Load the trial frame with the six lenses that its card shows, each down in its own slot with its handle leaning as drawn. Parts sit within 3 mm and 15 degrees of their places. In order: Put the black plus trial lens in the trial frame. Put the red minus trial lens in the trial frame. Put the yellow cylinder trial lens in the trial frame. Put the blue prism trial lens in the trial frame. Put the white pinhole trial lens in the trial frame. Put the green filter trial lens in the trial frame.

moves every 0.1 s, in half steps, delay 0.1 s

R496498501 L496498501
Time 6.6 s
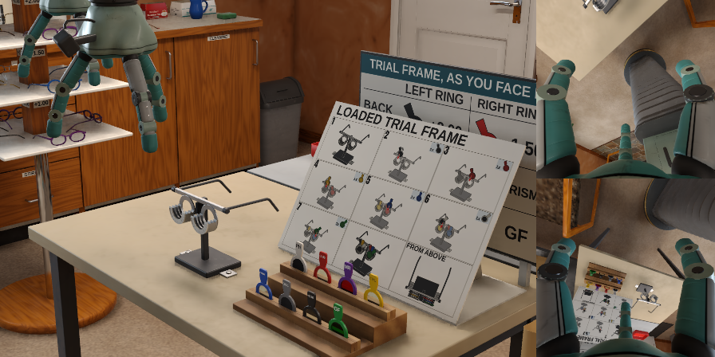C518 R455566507500600500448500585142t500418647i571541647m429541647e424508444 L424564594500600500552500415142t500582647i571459647m429459647e369521636

B503499501
B510496505
B520491511
R506500503 B530486516
B539482520
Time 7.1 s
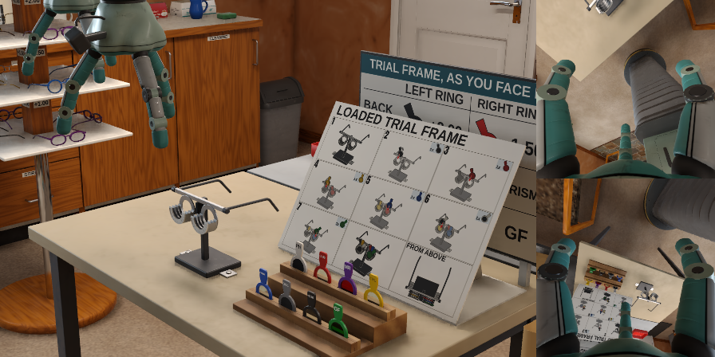C518 R462565511501600500446500584142t500418647i571541647m429541647e434508448 L428564598500600500554500416142t500582647i571459647m429459647e374521638

B546480524
B551479526
R496496499 B553478527
B553477527
B550478526
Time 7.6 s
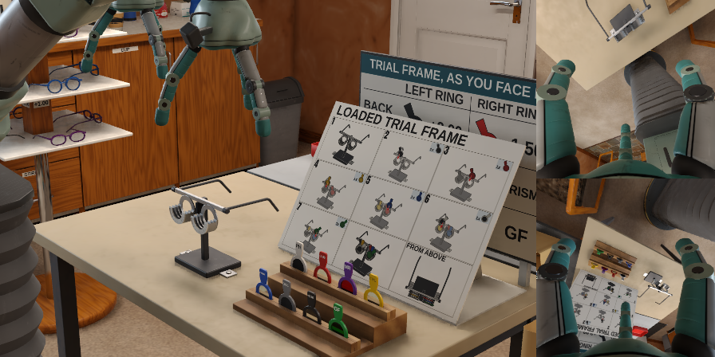C518 R489566526500600500439500579142t500418647i571541647m429541647e461508458 L449564609499600500561500421142t500582647i571459647m429459647e388521644

B545481524
B538484520
B530487515
B520491510
hold
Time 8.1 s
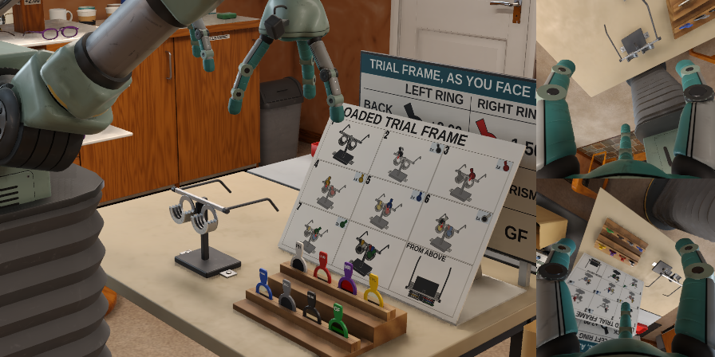C518 R510566541500600500434500575142t500418647i571541647m429541647e488508472 L464564621499600500566500425142t500582647i571459647m429459647e401521652

hold
hold
hold
hold
hold
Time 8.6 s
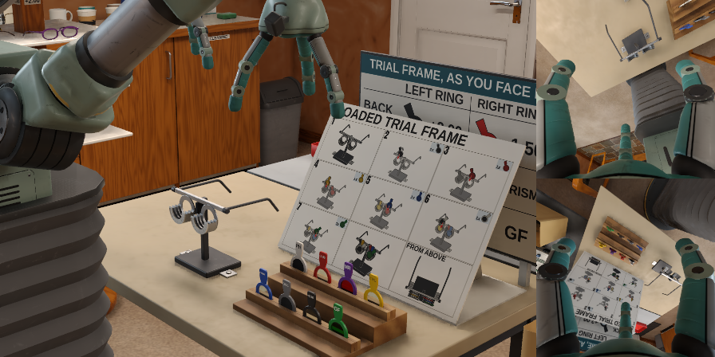C518 R510565541500600500433500575142t500418647i571541647m429541647e491508473 L463564621500600500567500425142t500582647i571459647m429459647e402521652

hold
hold
hold
hold
hold
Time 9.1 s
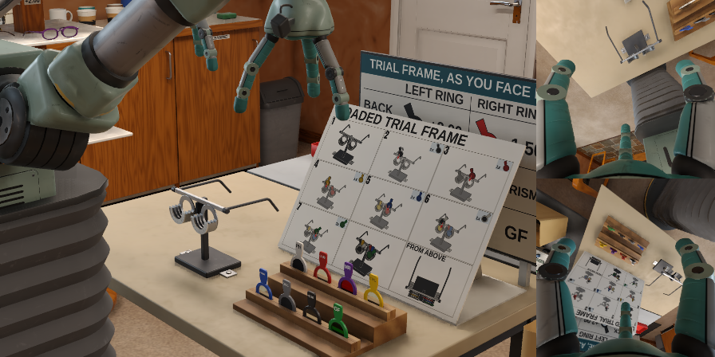C518 R511566542500600500433500575142t500418647i571541647m429541647e491508473 L464564621500600500567500425142t500582647i571459647m429459647e403521653

hold
hold
R505504504501500498500t500507500i494496500m506496500 L486506508495500496500t500492500i493504500m507504500
R512510507501498496500t500512500i490494500m510494500 L474512512493498491500t500488500i489506500m511506500
R518516509504498495500t500511500i490494500m510494500 L461518518488498487500t500489500i490506500m510506500
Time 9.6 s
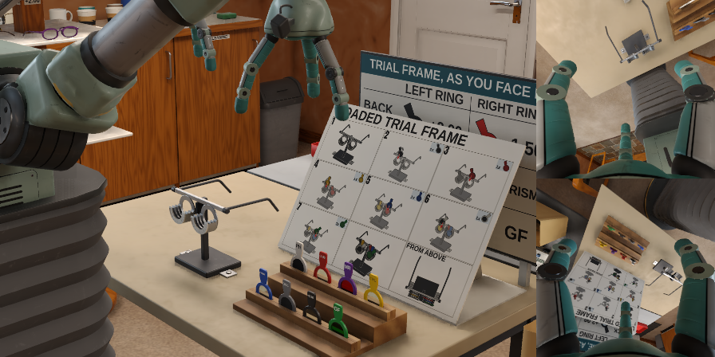C518 R512566542500600501433500575140t500422647i568539647m432539647e491508474 L463565622501600499567499425139t500578647i567461647m433461647e402521653

R522518510504498495500t500509499i491495499m509495499 L456520520487498484500t500491500i491505500m509505500
R524522509504498495500t500506500i491495500m509495500 L456522522483498483500t500494500i490506500m510506500
R529524509505498493500t500505500i490495500m510495500 L454526519483498483500t500495500i490506500m510506500
R533528510505496493500t500506500i490494500m510494500 L454530519481498482500t500495500i491505500m509505500
R536530511505496493500t500507500i490494500m510494500 L453532519482498480500t500493500i490506500m510506500
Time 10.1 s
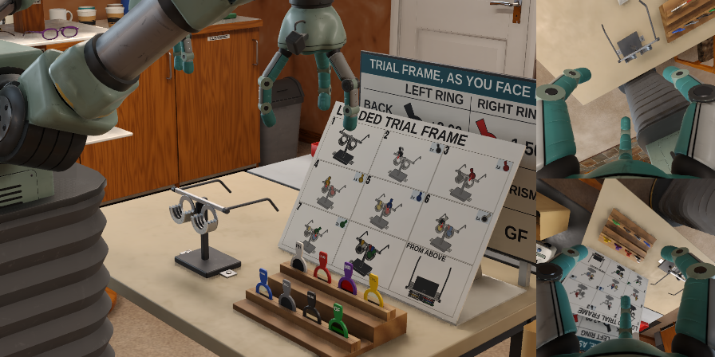C518 R517571544504600503432500573108t500435647i552530647m448530647e494511474 L455570626512599488567483428107t500565647i552470647m448470647e391531665

R536532511505496493500t500508500i490494500m510494500 L450534520480496480500t500492500i490506500m510506500
R536532513505496491500t500508500i490494500m510494500 L450536520478496479500t500492500i490506500m510506500
R536532513507496492500t500508500i490494500m510494500 L450540520477496476500t500492500i490506500m510506500
R538534514507496492500t500508500i490494500m510494500 L451544518477498476500t500492500i490506500m510506500
R542536513507496492500t500509500i489494500m511494500 L453548517477498476500t500491500i489506500m511506500
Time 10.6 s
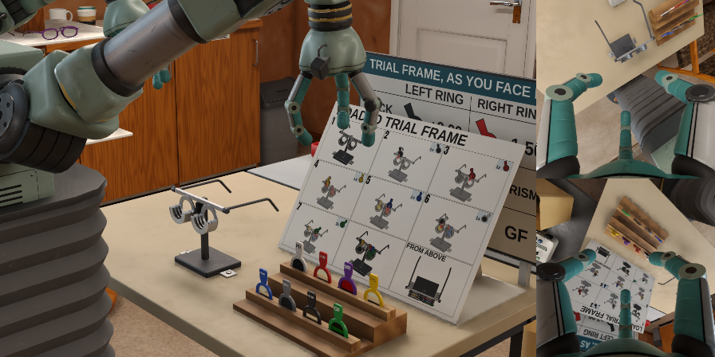C518 R526579547509599507430501571078t500447647i538522647m462522647e498515475 L446578629528592474564462433078t500553647i538478647m462478647e374547675

R545538512506496489500t500510500i489494500m511494500 L456550516475498476500t500491500i489506500m511506500
R546538513506496489500t500512500i490495500m510495500 L459554513475498476500t500488500i489506500m511506500
R548538515506496489500t500512500i495497500m505497500e525530513 L462556510476496474500t500488500i489506500m511506500
R548538515507496492500t500512500i497498500m503498500 L468558505476496474500t500487500i489507500m511507500
R548538515507496492500t500503499i498499499m502499499 L472558500474496473500t500487500i489507500m511507500
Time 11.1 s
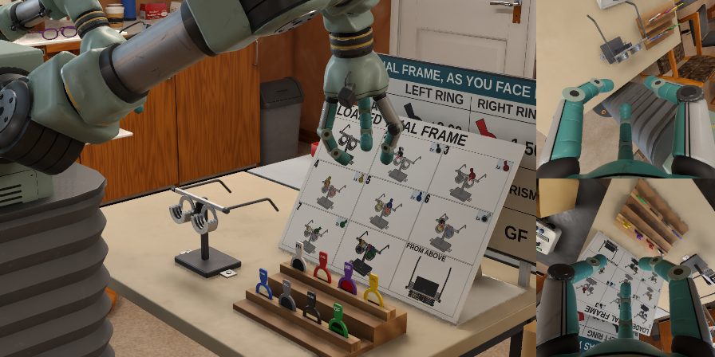C518 R536587550515598512428502569048t500463647i525515647m475515647e502520477 L438589632545580460556440443044t500537647i523487647m477487647e353566679

R546538513508496490500t500508497i487493495m513493495 L480558497474498473500t500487499i494503499m506503499
R547540511506496489500t500504500i499500500m501500500 L482558496474498473500t500487499i494503499m506503499
R547540511506496489500t500503501 L485560494476496474500t500487500
R547540511505496491500t500501501i506503502m494503502 L485562494476496474500t500497499i494504498m506504498
R545538512507496492500t500501501 L486562493476496474500t500489494i481511489m519511489
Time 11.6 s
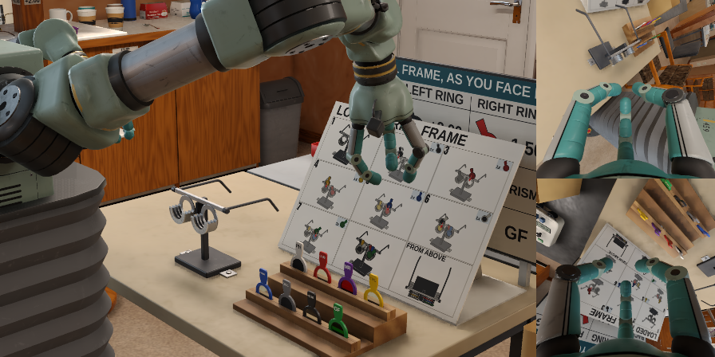C518 R547596553520596517426504567038t500470646i522513646m478513646e506526479 L435601631559561447544421458016t500518647i513492646m487492646e334580675

R543538512507496492500 L486564491477498476500t500498499i498501499m502501499
R543536512508496490500t500501500 L488564491477496476500t500488495i490506493m510506493
R541536511505496491500 L489562490479496477500t500483492i482509486m518509486
R539534510505496491500 L491562490479496477500t500503503i504497503m496497503
R537534509505496493500 L493560489480498480500t500499500i495502498m505502498
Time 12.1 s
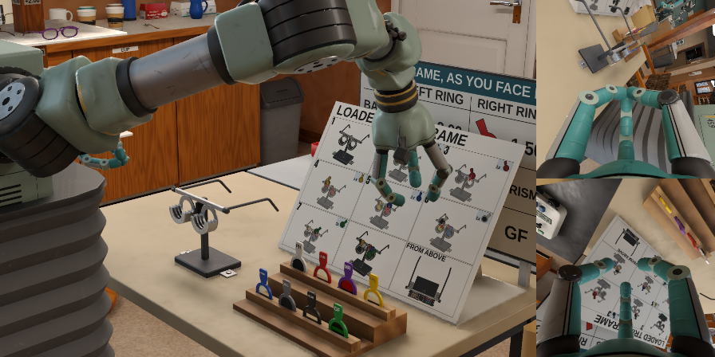C518 R557604556525594522424505565040t500472647i524514646m476514646e510531482 L433614629570540440529408473000t500508642i506498642m494498642e322590669

R535530509507498492500 L496558488482498480500t500505503i506495504m494495504
R533528508507498494500 L500554489482496480500t500503502
R531526507505498493500 L502550488484496481500
R530524507505498493500 L502548488485498484500
R527522508 L503544486487498484500
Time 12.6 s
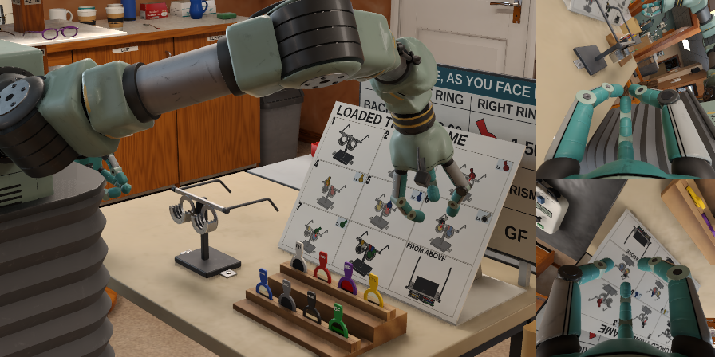C518 R565611559529592526423506564040t500472646i524514646m476514646e512536485 L433626627575521438516402487010t500514646i511494646m489494646e319602663

R523518508504498495500 L502538488488498487500
R515512506 L502526490491498490500
hold
hold
hold
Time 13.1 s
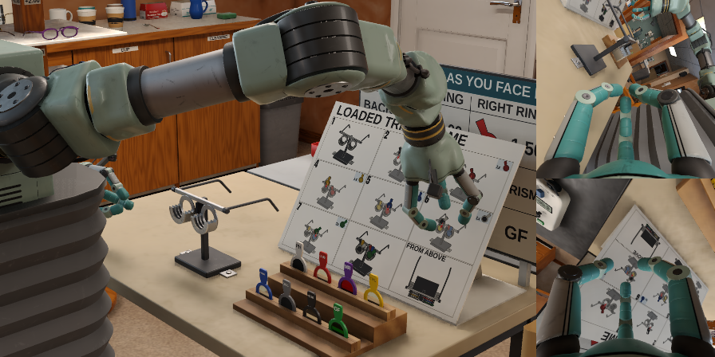C518 R569615560531591528422507563040t500472646i524514646m476514646e514539487 L434632625577511437509401494011t500514647i512493646m488493646e319613657

hold
hold
R496496499 L498496499
R494494498
L496496499
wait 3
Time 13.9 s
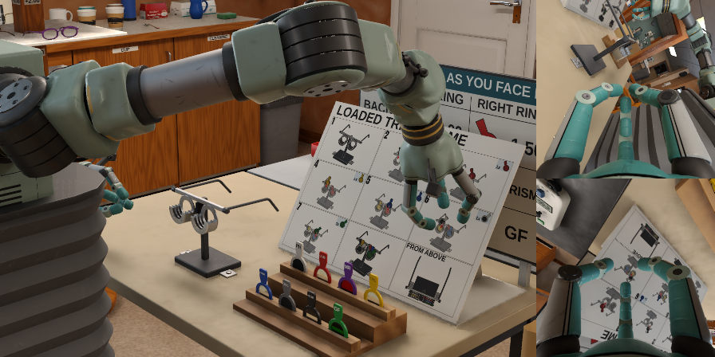C518 R568614560531591528423507563040t500472646i524514646m476514646e514539487 L433632625577511437509401494011t500514647i512493646m488493646e319612657

R492496497498494499500
R484496496496488500500
R477496494494482500500
R473498492494480500500
R470498493493476502500
R470496493493476502500
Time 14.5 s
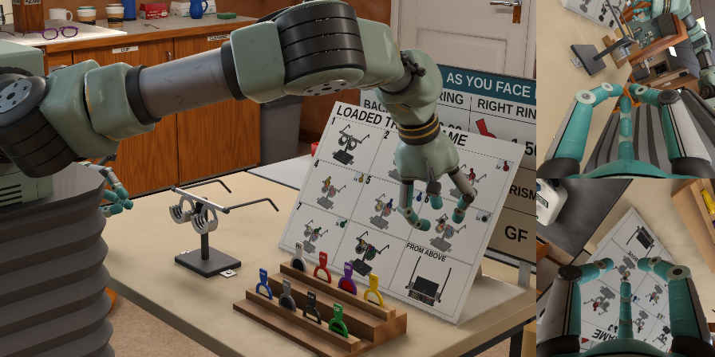C518 R566614559529592528418509556040t500472646i524514646m476514646e513538485 L433632625577511437509401494011t500514647i512493646m488493646e319612657

R468496495491474501500
R465498491491472501500
R461498490489470502500
R459498489489470502500
R457498488489468502500
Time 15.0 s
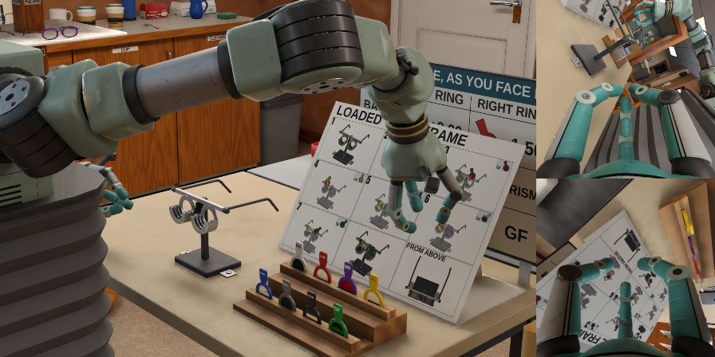C518 R558614558522594527407511536040t500472646i524514646m476514646e512537483 L433632625577511437509401494011t500514647i512493646m488493646e319612657

R457498488489468502500
R456498486489466502500
R456498486489466502500
R454498485489464502500
R454498485489464502500
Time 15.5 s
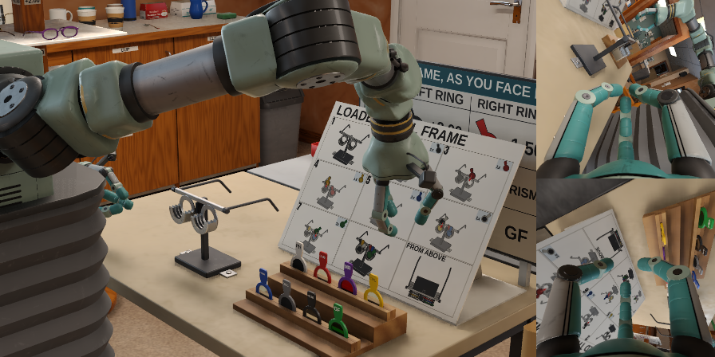C518 R549615555514596523401512511040t500472646i524514646m476514646e511535481 L433632625577511437509401494011t500514647i512493646m488493646e319612657

R452500485487464501500
R451500484487464501500
R451500484487464501500
R449502481489466502500e499498497
R451508482489466502500
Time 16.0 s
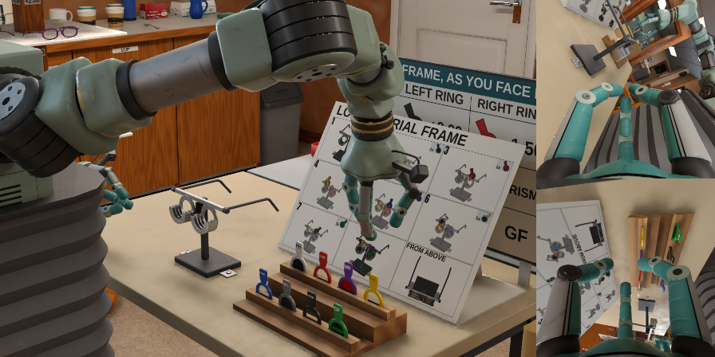C518 R539615552508598517402511484040t500472646i524514646m476514646e509533480 L433632625577511437509401494011t500514647i512493646m488493646e319612657

R454514481489466502500
R454520481489466502500
R454524481489468502500
R454528481489470502500
R457530484489472502500
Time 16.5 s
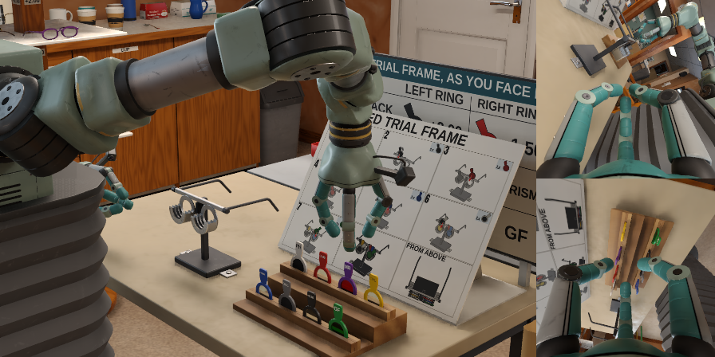C518 R529619548503599510409507460040t500472646i524514646m476514646e509533480 L433632625577511437509401494011t500514647i512493646m488493646e319612657

R459530485490472503500
R460530487491474501500
R462528486493476502500
R464528487493478502500
R467526486493480502500
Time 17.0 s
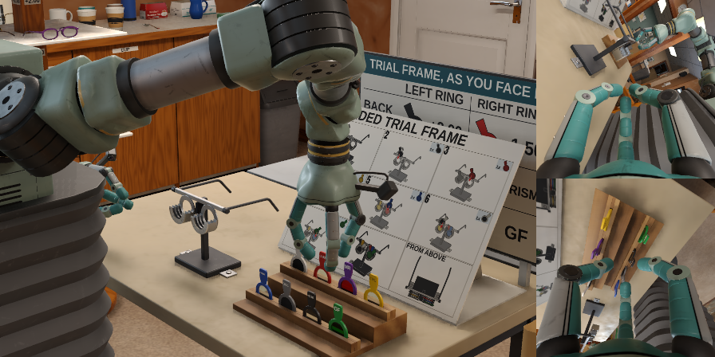C518 R521626545501600503418503442040t500472646i524514646m476514646e510533482 L433632625577511437509401494011t500514647i512493646m488493646e319612657

R471524487494482500500
R480514490496488500500
R489506496
hold
hold
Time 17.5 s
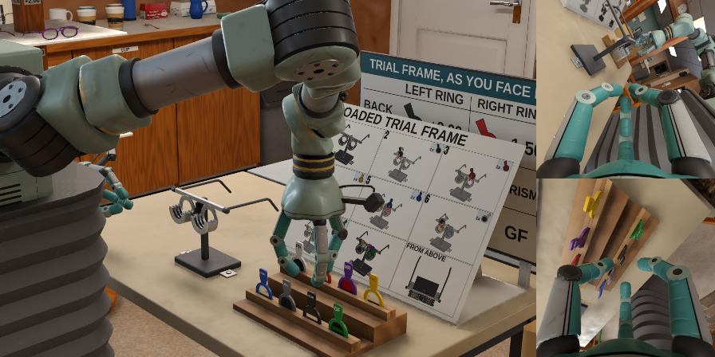C518 R517630543500600500424500435040t500472646i524514646m476514646e511533484 L433632625577511437509401494011t500514647i512493646m488493646e319612657

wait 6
R498502499t500505500i496498500m504498500
R498508499
R497514501i496498500m504498500
R497516503t500501500i499499500m501499500
R497518503t500507497i491495496m509495496
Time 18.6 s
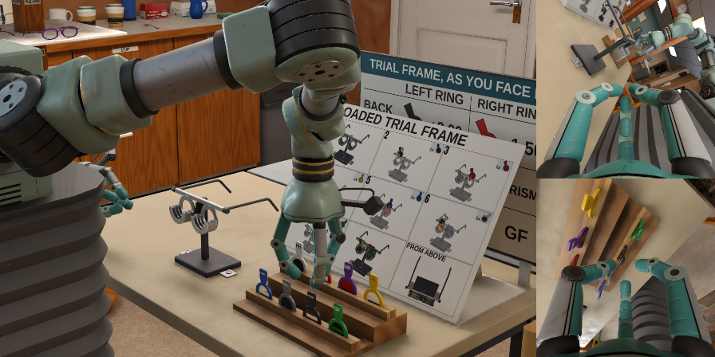C518 R516632543500600500424499435031t500477646i521512646m479512646e512534485 L433632625577511437509401494011t500514647i512493646m488493646e319612657

R497520503t500502500i498499500m502499500e508518512
R497522501t500506498i492496497m508496497
R497522501t500511496i486492493m514492493 L499496497
R498522499500502500500t500502499i498498499m502498499
R499518497t500495502i506503503m494503503
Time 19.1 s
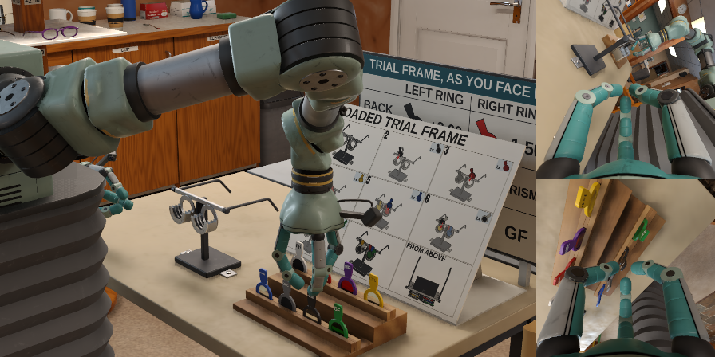C518 R516637544500600500424499435008t500486643i509506642m491506642e513538487 L433632625577511437509401494011t500514647i512493646m488493646e319612657

R499516497
R499514497 L498498499
hold
hold
hold
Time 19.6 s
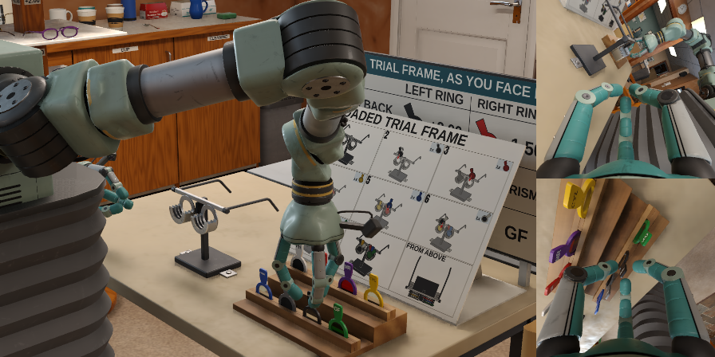C518 R516640544499600500424499435026t500479646i518510646m482510646e514539487 L433632625577511437509401494011t500514647i512493646m488493646e319612657

hold
Rt500504500i496498500m504498500
hold
R498500499t500504500
Rt500504500i496498500m504498500
Rt500504500i496498500m504498500
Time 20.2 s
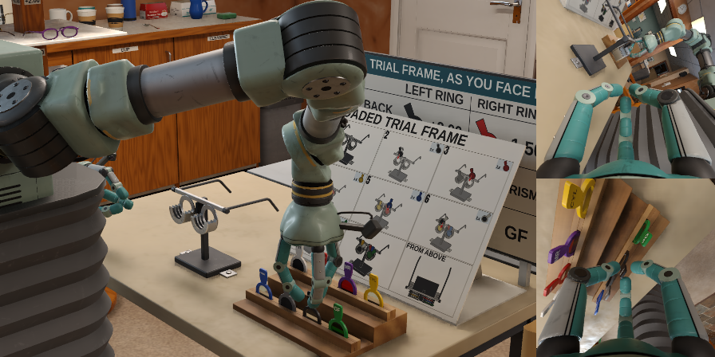C518 R516641544499600500424499435018t500483646i515508646m485508646e514539487 L433632625577511437509401494011t500514647i512493646m488493646e319612657

Rt500504500i496498500m504498500
Rt500504500i496498500m504498500
Rt500504500i496498500m504498500
Rt500504500i496498500m504498500
Rt500504500i496497500m504497500
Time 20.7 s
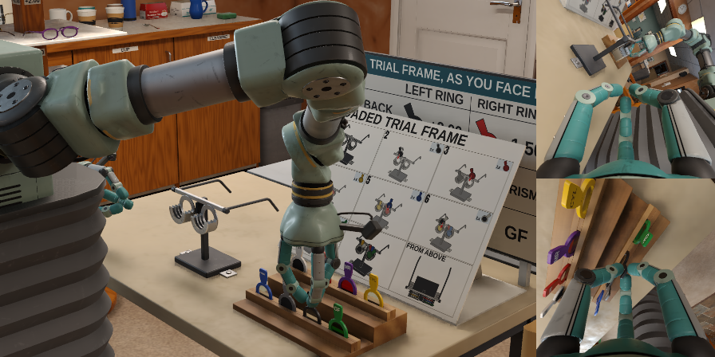C518 R516641544499600500424499435007t500488646i510506647m490506647e514539488 L433632625577511437509401494011t500514647i512493646m488493646e319612657

Rt500502499i498498498m502498498
Rt500506496i492494494m508494494
R499498497t500511493i486491490m513491490
Rt500513493i486491491m514491491
Rm512492492
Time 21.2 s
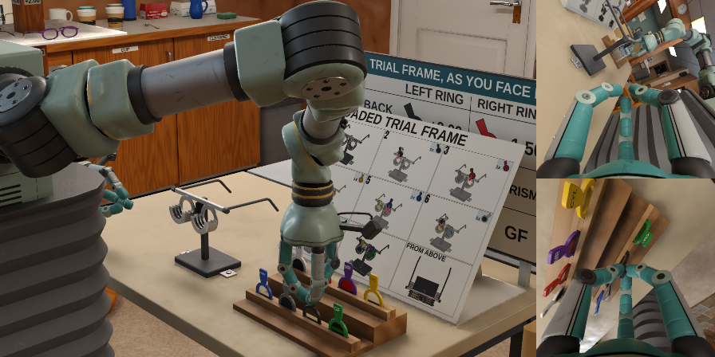C518 R516641544499600500424499435001t500490646i506504645m494504645e514539488 L433632625577511437509401494011t500514647i512493646m488493646e319612657

Ri488492492
hold
Ri489491492m511491492
R498494499
R499488497
R499482497
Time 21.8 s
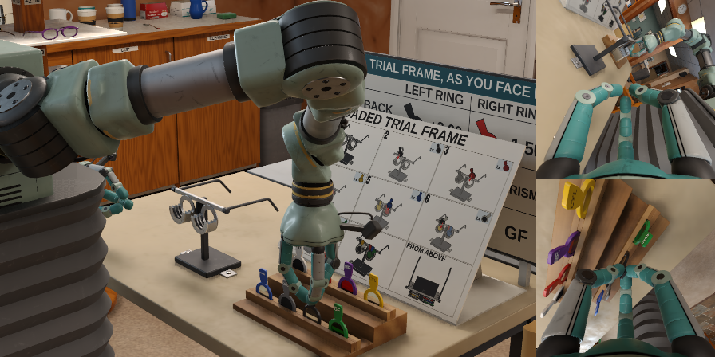C518 R516641544500600500424499435000t500490646i506504645m494504645e514539487 L433632625577511437509401494011t500514647i512493646m488493646e319612657

R497478497
R497476497
R497472497
R496472499
R498470499
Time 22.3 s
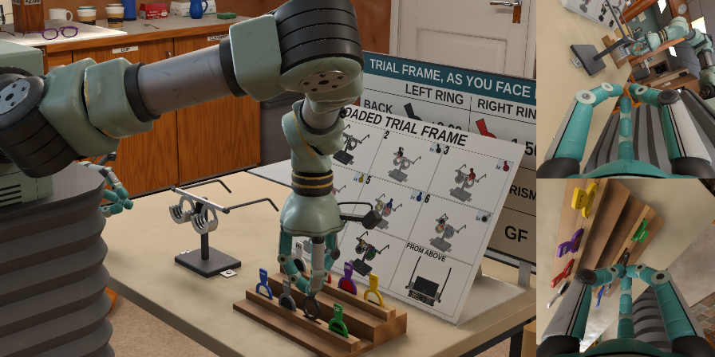C518 R516635544500600500424500435000t500490646i506504645m494504645e513536486 L433632625577511437509401494011t500514647i512493646m488493646e319612657

R498472499
R500474500t500513493i490490492m510491493
R498476499
R498478499
R498482499
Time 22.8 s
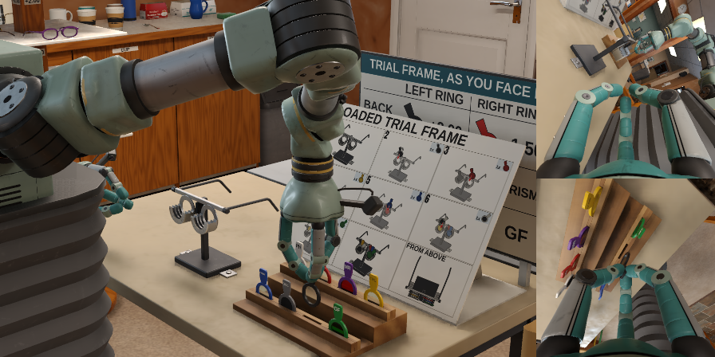C518 R516631544499600500424499435000t500490646i506504645m494504645e512534485 L433632625577511437509401494011t500514647i512493646m488493646e319612657

R498488499
hold
hold
Rm509490493
hold
R496490499t500512494i487492491m513492491
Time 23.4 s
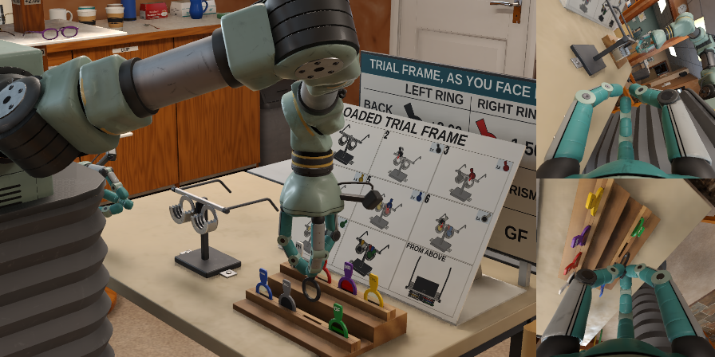C518 R516629544499600500424499435000t500490646i506504645m494504645e511533484 L433632625577511437509401494011t500514647i512493646m488493646e319612657

R496476499
R494458500
R491442501
R489432502
R489426502e481470487
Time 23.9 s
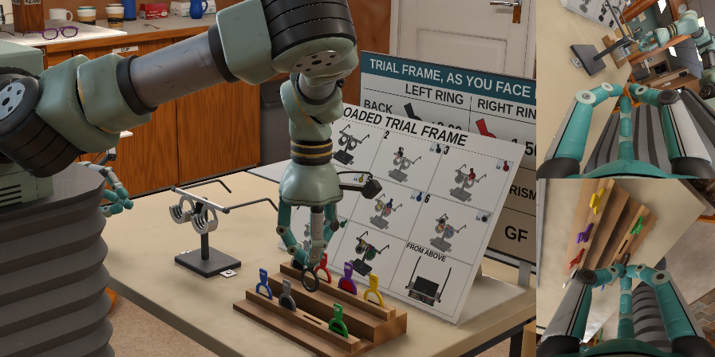C518 R516624544500600500424500435000t500490646i506504645m494504645e509530483 L434632625577511437509401494011t500514647i512493646m488493646e319612657

R489426502
R489426502500500500500
R489426502
R490426503
R490432503
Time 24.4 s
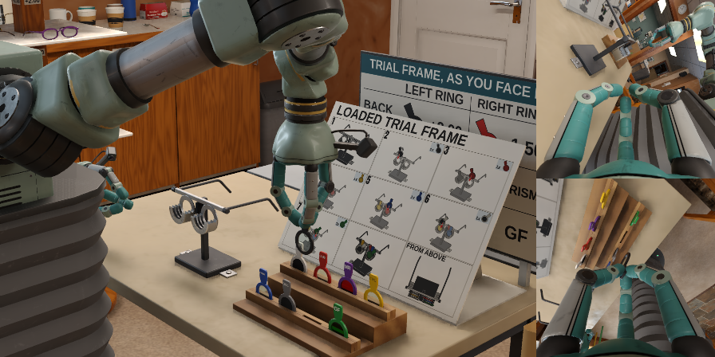C518 R514609545500600500424500435000t500490646i506504645m494504645e505523480 L433632625577511437509401494011t500514647i512493646m488493646e319613657

R490440503
R493456502
hold
hold
R499496497
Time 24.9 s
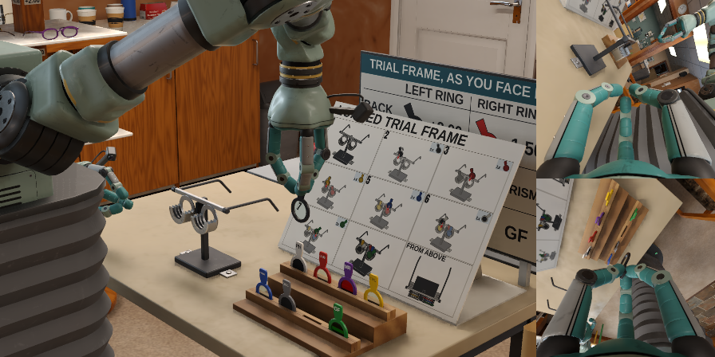C518 R512598545500600500424500435000t500490646i506504645m494504645e501518479 L433632625577511437509401494011t500514647i512493646m488493646e319613657

hold
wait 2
R500498496
R503496491500502500500
R508492484500504500500
R512490474500506500500
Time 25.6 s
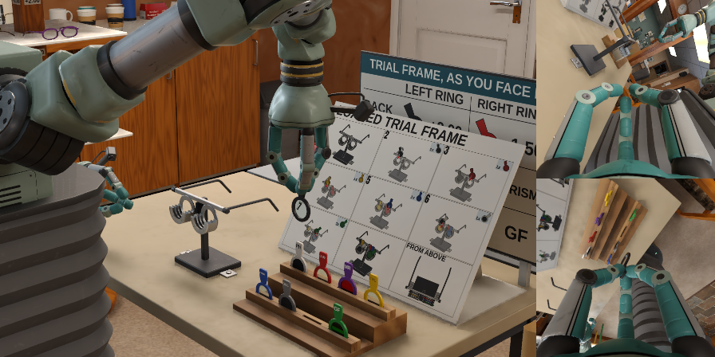C518 R513597544500600500423499436000t500490646i506504645m494504645e501518478 L433632625577511437509401494011t500514647i512493646m488493646e319613657

R514488467500508500500
R516488461500512500500
R519486454501514498500
R521486448500514500500e482502461
R522486442500516500500
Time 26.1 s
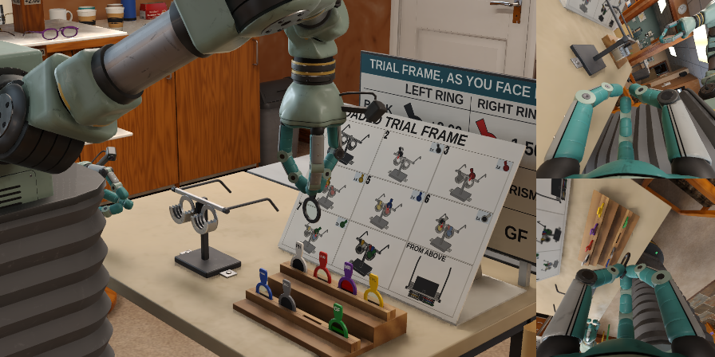C518 R517595536500600500418500442000t500490646i506504645m494504645e498520470 L433632625577511437509401494011t500514647i512493646m488493646e319613657

R521488437498516499500
R519490432498518499500e477508453
R518494428498520499500
R515498425500522500500
R511506423500522500500
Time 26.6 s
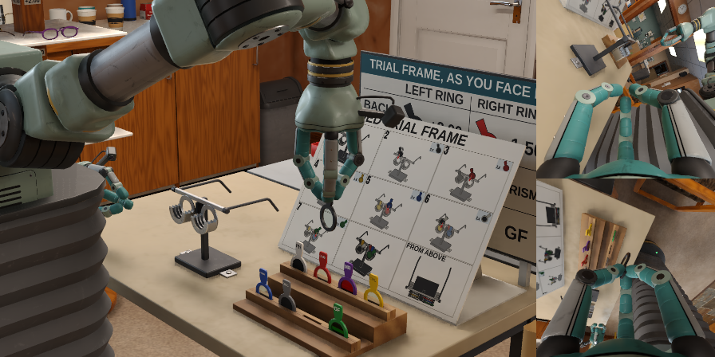C518 R521594524500600500412500453000t500490646i506504645m494504645e494521461 L433632625577511437509401494011t500514647i512493646m488493646e319613657

R505516423500520500500
R500528425498520499500e481552442
R494540436498518499500e491578443
R491546454498514499500e505606451
R488546474e520624465
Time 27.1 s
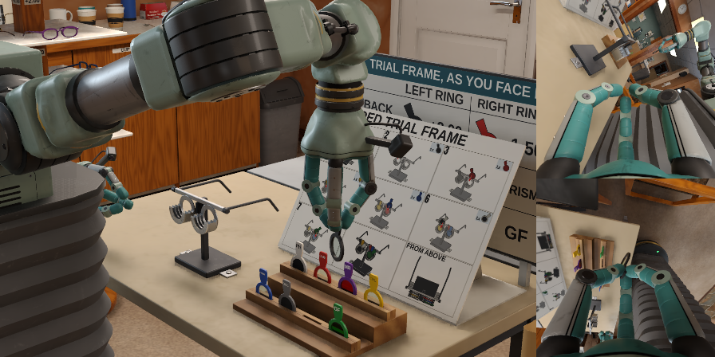C518 R522600508500600501406500467000t500490646i506504645m494504645e489536445 L433632625577511437509401494011t500514647i512493646m488493646e319613657

R488540491e528634483
R490532498e529630496
R491524501e526618505
R492514504e520586510
R492510504
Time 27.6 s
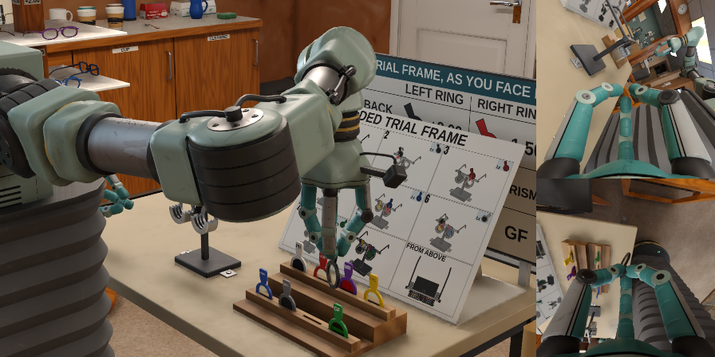C518 R521607507500600500405500468000t500490646i506504645m494504645e494558443 L434632625577511437509401494011t500514647i512493646m488493646e319613657

R490510505500498500500
R491514507500496500500e506512507 Le502500501
R490516511
R490516515500494500500e510510512 Le501500503
R490518520500492500500
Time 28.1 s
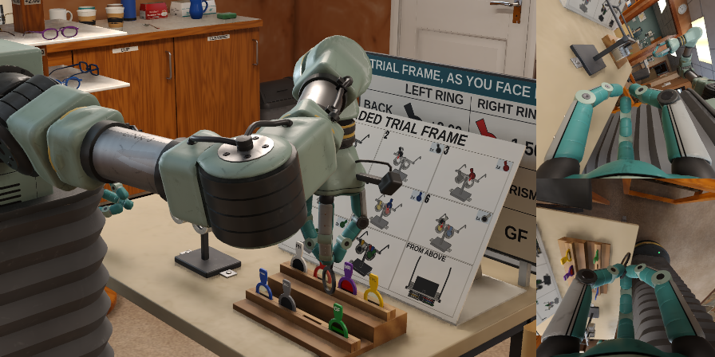C518 R520610509500600500406500467000t500490646i506504645m494504645e496565445 L434632625577511437509401494011t500514647i512493646m488493646e319612657

R491518524500490500500e518514520 Le501500503
R491518531500490500500
R491514535500490500500e524510528 Le501500503
R492512540500488500500
R492508540501486498500e526502533
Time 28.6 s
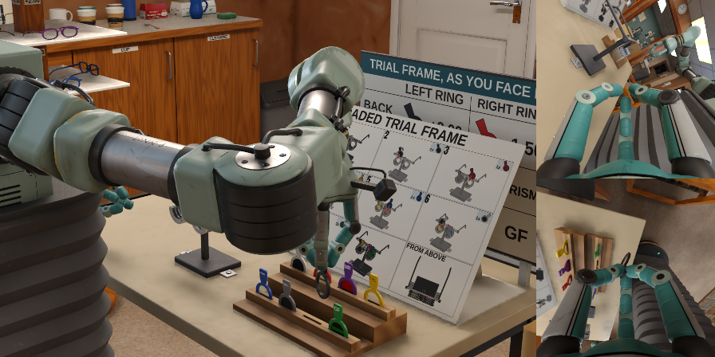C518 R518614515499600500408499460000t500490646i506504645m494504645e499569449 L434632625577511437509401494011t500514647i512493646m488493646e319612657

R493504542501484498500e528500534
R493500542501484498500
R495496541500484500500e528494538
R496494539500484500500e527490538
R499490538500486500500e525482535
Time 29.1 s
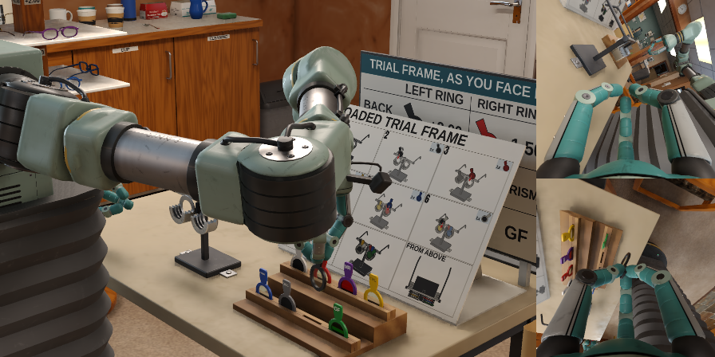C518 R517615524500600500413500450000t500490646i506504645m494504645e504569456 L434632625577511437509401494011t500514647i512493646m488493646e319612657

R498488535502486501500e522480534
R498484533502486501500
R500482530500486500500e517476530 Le502500501
R501482526500488500500
R503480520500490500500e511474523
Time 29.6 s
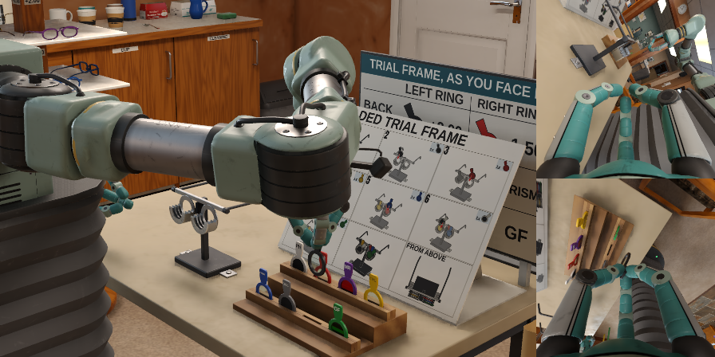C518 R518612532500600500420500440000t500490646i506504645m494504645e509564464 L434632625577511437509401494011t500514647i512493646m488493646e319612657

R505480517500492500500
R503482514500492500500
R502484511e507484515
R501486509501494498500
R502486505
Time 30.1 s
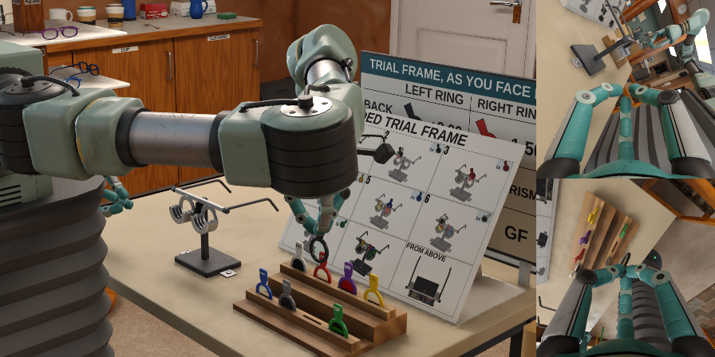C518 R519609536500600500423500436000t500490646i506504645m494504645e510561466 L434632625577511437509401494011t500514647i512493646m488493646e319612657

hold
R499494502
hold
hold
hold
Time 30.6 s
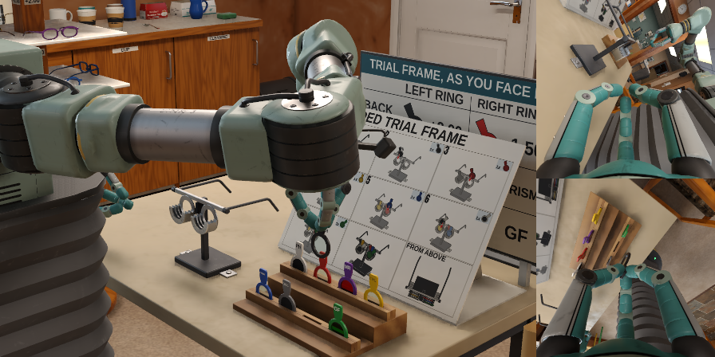C518 R519608536500600500424500436000t500490646i506504645m494504645e511559467 L434632625577511437509401494011t500514647i512493646m488493646e319612657

R488496510
R476496523498500499500
R466496534496498499500
R461498541495498496500e520486550
R458498544495500496500
R457496548495500496500
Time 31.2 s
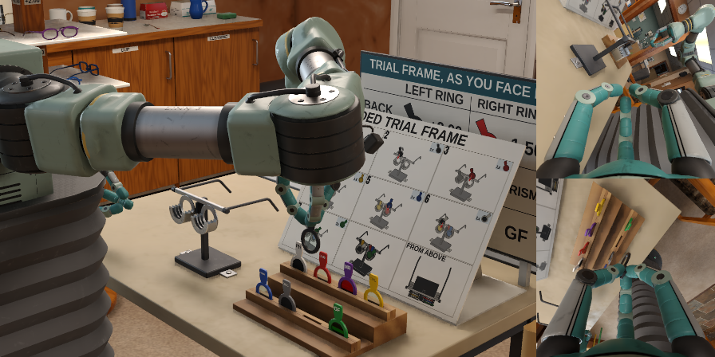C518 R515608541501600498424500435000t500490646i506504645m494504645e513559472 L434632625577511437509401494011t500514647i512493646m488493646e319612657

R453496551495500496500
R449494556495500496500
R448496560494500493500
R447496562494500493500
R446496565494500493500
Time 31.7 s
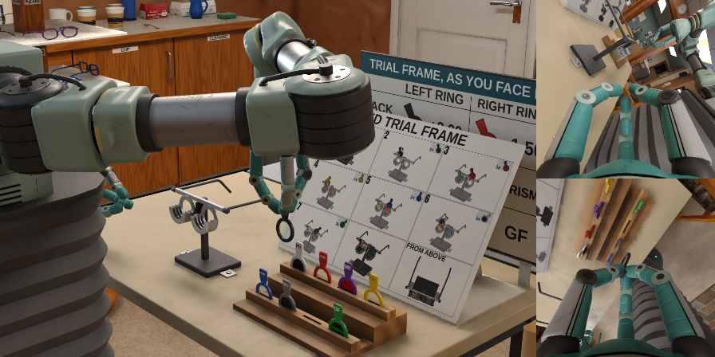C518 R504608554505600494424500435000t500490646i506504645m494504645e518555492 L434632625577511437509401494011t500514647i512493646m488493646e319612657

R443496567493500495500
R443498568493500495500
R443498568493500495500
R442500570494500493500
R439500571494500493500
